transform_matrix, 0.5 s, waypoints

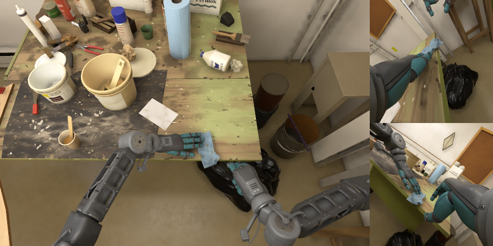R 392 50 874, 47 11 -88, 85 20 48, 25, tips 15 19 124, 15 74 125, 6 44 74, -10 40 66. L 533 220 771, 12 -15 -98, -9 98 -16, 31, tips 56 -103 75, 27 -143 96, 5 -155 100, -18 -146 96. Base. Camera 233 201 1587, 46 -3 -89, -13 -99 -4
right matrix: -0.233 0.852 0.468 0.392 0.972 0.204 0.113 0.050 0.000 0.482 -0.876 0.874; gripper: 0.025; thumb: 0.015 0.019 0.124; index: 0.015 0.074 0.125; middle: 0.006 0.044 0.074; ring: -0.010 0.040 0.066
left matrix: -0.989 -0.090 0.119 0.533 -0.107 0.983 -0.147 0.220 -0.104 -0.158 -0.982 0.771; gripper: 0.031; thumb: 0.056 -0.103 0.075; index: 0.027 -0.143 0.096; middle: 0.005 -0.155 0.100; ring: -0.018 -0.146 0.096
base: 0.000 0.000 0.000

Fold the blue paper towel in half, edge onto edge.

right matrix: -0.215 0.778 0.591 0.383 0.977 0.169 0.133 0.066 0.003 0.605 -0.796 0.855; middle: 0.006 0.043 0.074
left matrix: -0.975 -0.188 0.117 0.507 -0.200 0.975 -0.094 0.241 -0.096 -0.115 -0.989 0.753; gripper: 0.017; thumb: 0.056 -0.104 0.075; index: 0.029 -0.137 0.103; middle: 0.006 -0.141 0.113; ring: -0.018 -0.144 0.097
